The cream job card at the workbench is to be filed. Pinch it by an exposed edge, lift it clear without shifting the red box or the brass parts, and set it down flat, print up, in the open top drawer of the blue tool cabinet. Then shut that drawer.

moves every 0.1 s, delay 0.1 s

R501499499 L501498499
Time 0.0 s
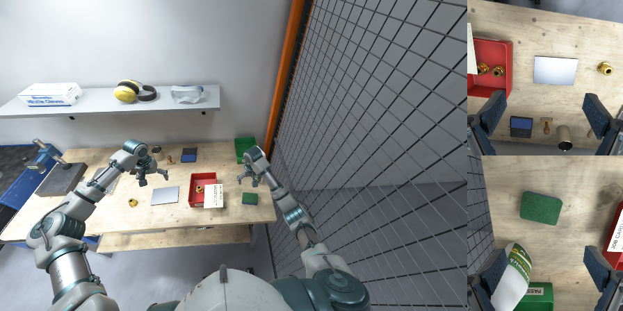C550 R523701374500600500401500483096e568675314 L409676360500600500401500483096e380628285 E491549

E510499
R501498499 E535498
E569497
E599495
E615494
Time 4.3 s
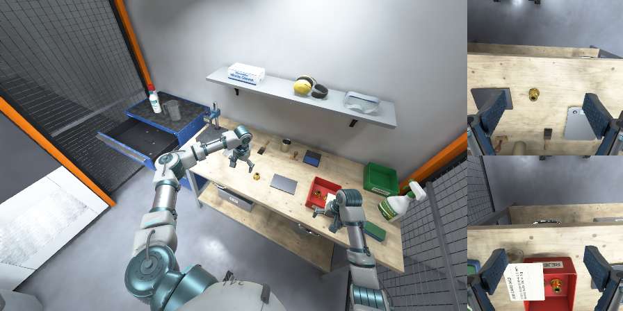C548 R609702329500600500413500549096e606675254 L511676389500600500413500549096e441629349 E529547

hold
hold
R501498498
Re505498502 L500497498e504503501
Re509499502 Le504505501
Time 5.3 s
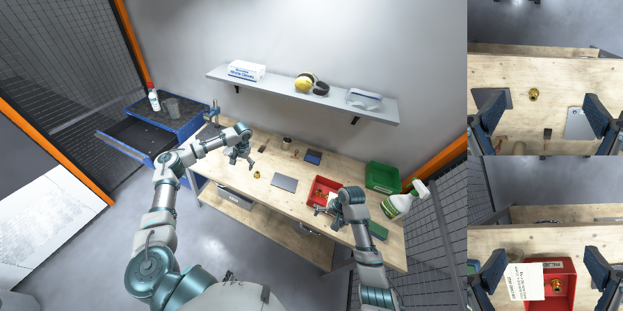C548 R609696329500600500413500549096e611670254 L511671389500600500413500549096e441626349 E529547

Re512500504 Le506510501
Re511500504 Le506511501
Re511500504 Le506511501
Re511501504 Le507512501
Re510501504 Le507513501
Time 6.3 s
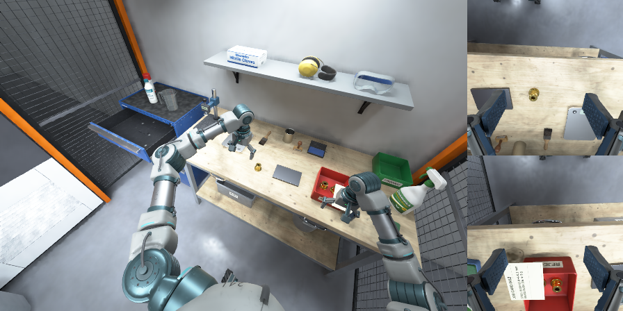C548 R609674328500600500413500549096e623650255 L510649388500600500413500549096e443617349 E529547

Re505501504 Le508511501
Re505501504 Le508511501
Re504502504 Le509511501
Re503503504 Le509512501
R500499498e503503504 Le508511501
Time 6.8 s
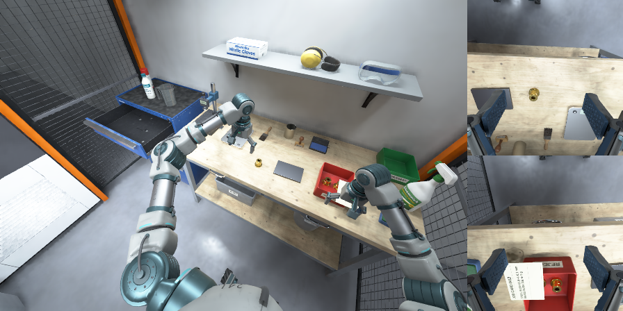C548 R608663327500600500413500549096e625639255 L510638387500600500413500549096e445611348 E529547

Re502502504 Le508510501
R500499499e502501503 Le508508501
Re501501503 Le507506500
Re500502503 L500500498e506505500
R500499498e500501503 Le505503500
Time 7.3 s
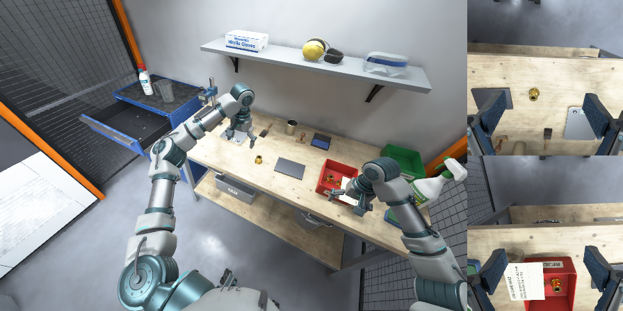C548 R607654325500600500413500549096e626631254 L509628385500600500413500549096e446607347 E529547

hold
Re499501502 Le504502500
hold
hold
hold
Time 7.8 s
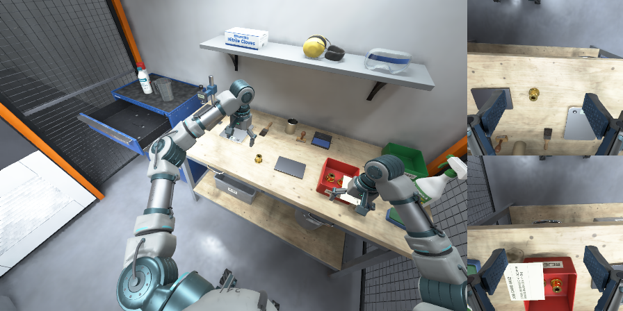C548 R607651324500600500413500549096e626629253 L508626384500600500413500549096e446605346 E529547

R500500499
R499502501501500500500
R498506505504499499500
R497512511507498499500
R495519516510496498500
R493524522514495497500
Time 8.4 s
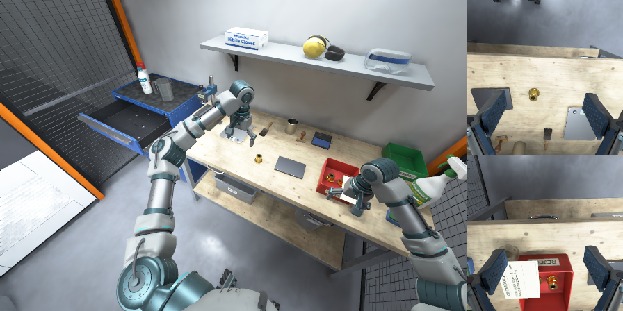C548 R606655328501600507412498547096e626631253 L508626384500600500413500549096e446605346 E529547

R490527526518494497500e498526496
R487527529522491496500
R482526532525489495500e496533492
R477521532528487495500
R470516529530484495500e494538486
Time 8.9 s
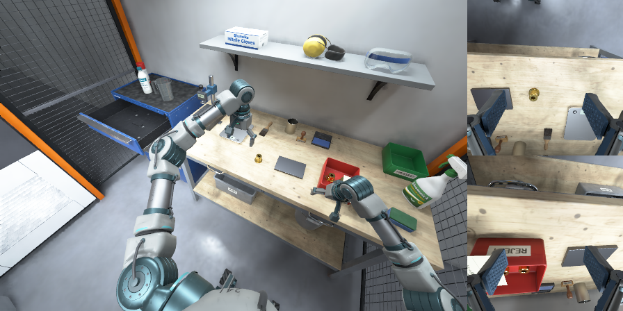C548 R598670344504590543405490530096e625644250 L508626384500600500413500549096e446605346 E529547

R463509524533482494500
R455501517535481494500e491542479
R450492506537480494500e488544475
R463488491535482488500e490541467
R507496476524491470500e502525459
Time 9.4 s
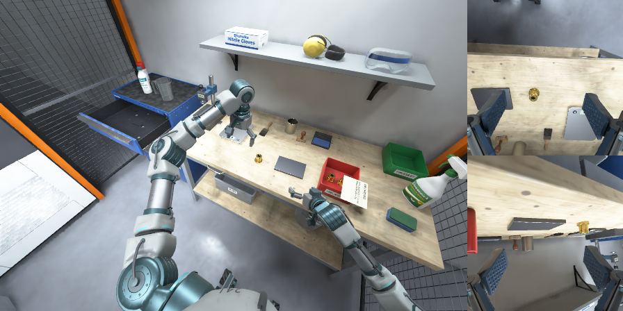C548 R576672353489549586401496490096e621664241 L508626384500600500413500549096e446605346 E529547

R550503467512501453500e513506456
R567501463506506447500
R564494461503508449500e515492459
R555488461501508452500
R545483463500508456500e510492468
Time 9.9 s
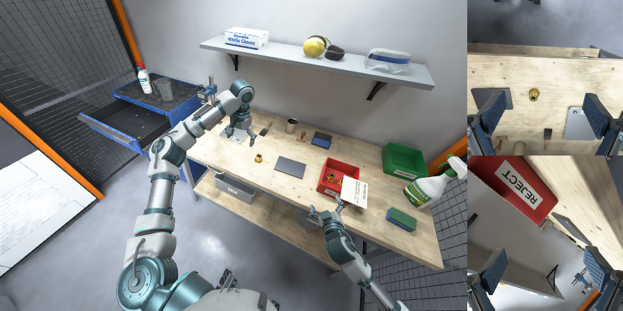C548 R599672338520530593426567495096e627668218 L508626384500600500413500549096e446605346 E529547

R536480466500508461500
R527480469500508467500
R520480474500507473500
R514484479499505478500e502495485
R509487485500504484500
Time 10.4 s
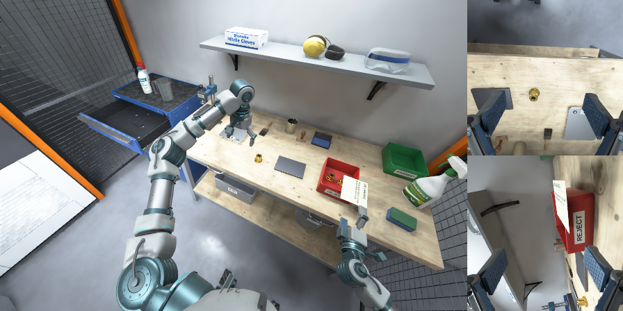C548 R617661320546505589488599500096e631661203 L508625384500600500413500549096e446605346 E529547

R504492491500503491500
R501496496
hold
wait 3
R499498499
R498497499
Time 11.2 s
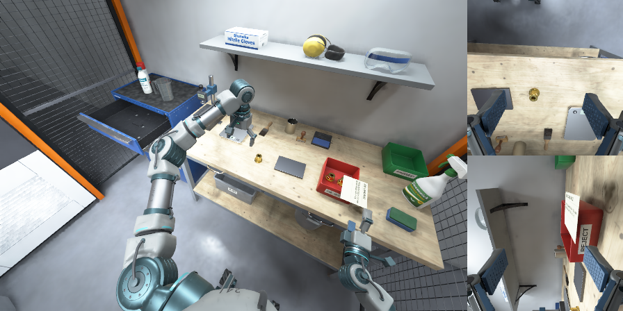C548 R619659317549500587500600500096e632660200 L508625384500600500413500549096e446605346 E529547

hold
hold
hold
R505508507500500500460
R511518516500499500460
R514524522500499500460
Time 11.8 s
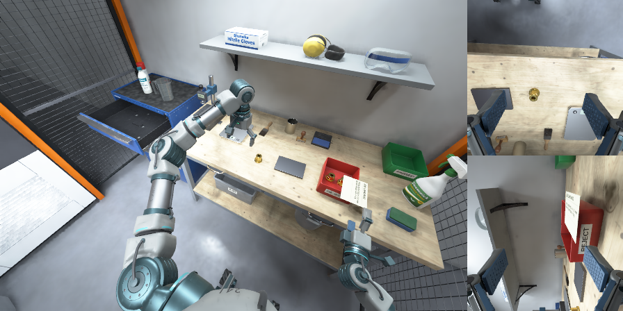C548 R620660318549500587500600500094e631661201 L508625385500600500413500549096e446605346 E529547

R515526523501500499460
R515525523501500499473
R514521523
R513513522
R512507520e497501518
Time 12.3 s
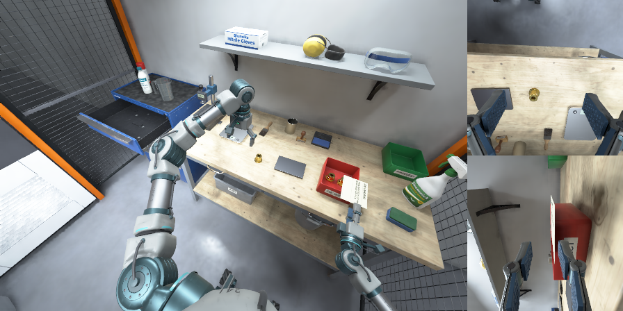C548 R628673331549499587501600501035e627668208 L508625384500600500413500549096e446605346 E529547

R511501519
R509499517
R506498509
R502498502
hold
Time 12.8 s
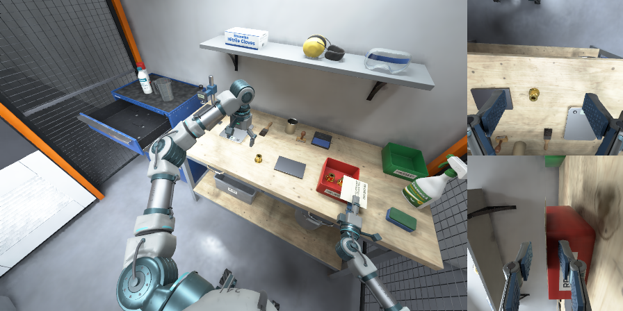C548 R634676341549499587501600501035e626669215 L508626384500600500413500549096e446605346 E529547

hold
R499498499500500500464
hold
hold
hold
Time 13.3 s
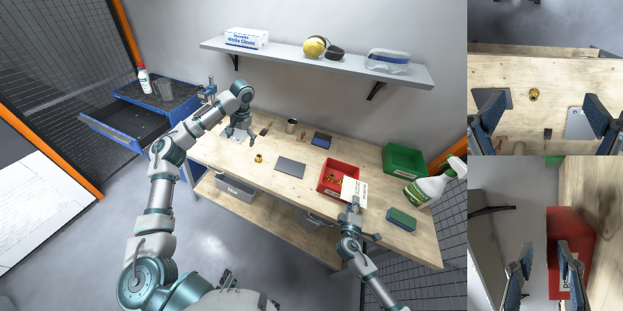C548 R634676341549499587501600501026e626669216 L508626384500600500413500549096e446605346 E529547

hold
hold
R499492498
R498482496
R495473493499498500500
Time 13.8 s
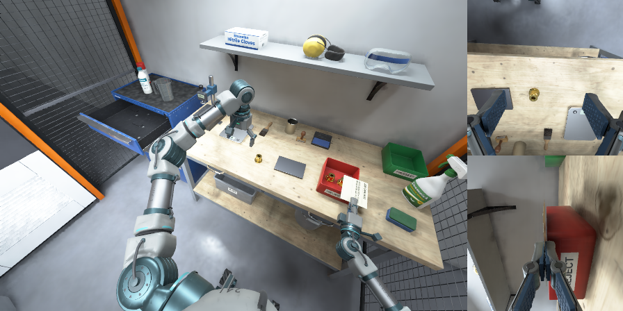C548 R633675341549499587501600501000e626669215 L508626384500600500413500549096e446605346 E529547

R490470490498496501500
R485472486496493501500
R479478482493489501500
R474483479492486501500
R472484478491485502500
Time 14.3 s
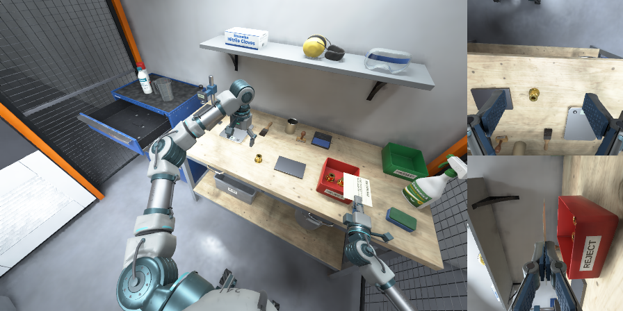C548 R627662334540506592500600494000e633659209 L508626384500600500413500549096e446605346 E529547

R472484479491485502500
R473484479491485502500
R473484479491484502500
R473484478491484502500
R473485478491485502500
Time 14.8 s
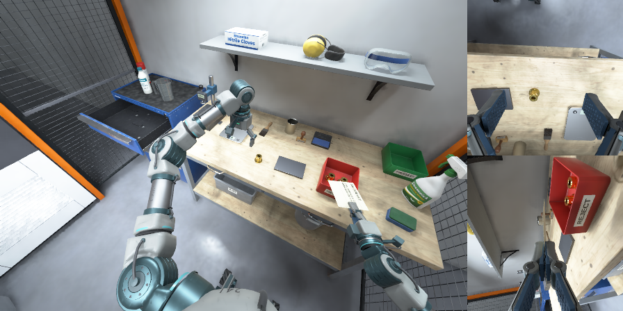C548 R613654323513522597500597478000e638642198 L508626385500600500413500549096e446605346 E529547

R473485479491485502500
R475486481492486502500
R479488484493488501500
R486491489496492501500
R494495495
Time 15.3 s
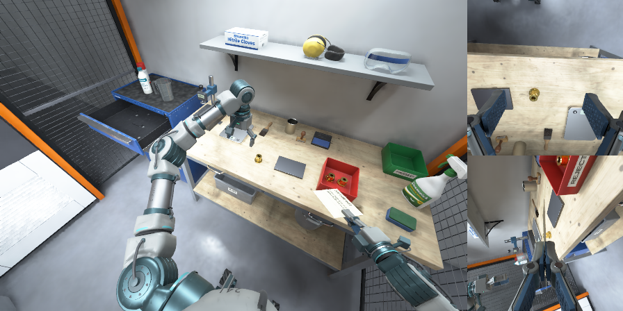C548 R600647313488537592505593464000e639630190 L508626385500600500413500549096e446605346 E529547

hold
hold
hold
hold
B501502501
B502504502
